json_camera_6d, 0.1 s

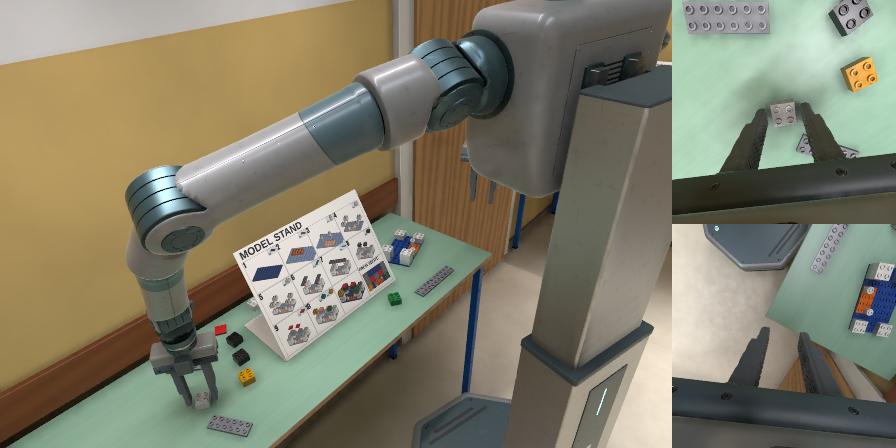R 431 -78 1301, 8 85 52, -89 -17 42, 39. L -306 390 1002, 9 85 52, 97 -18 14, 46. Base. Camera 853, -8 -85 -52
{"right": {"position": [0.431, -0.078, 1.301], "rotation": [-0.439, 0.500, -0.747, -0.895, -0.165, 0.415], "gripper": 0.039}, "left": {"position": [-0.306, 0.390, 1.002], "rotation": [-0.215, -0.496, 0.841, 0.973, -0.184, 0.140], "gripper": 0.046}, "base": [0.000, 0.000, 0.000]}

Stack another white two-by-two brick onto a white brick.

{"right": {"position": [0.431, -0.078, 1.301], "rotation": [-0.439, 0.499, -0.747, -0.895, -0.166, 0.415], "gripper": 0.039}, "left": {"position": [-0.304, 0.394, 1.005], "rotation": [-0.216, -0.496, 0.841, 0.973, -0.184, 0.141], "gripper": 0.046}, "base": [0.000, 0.000, 0.000]}
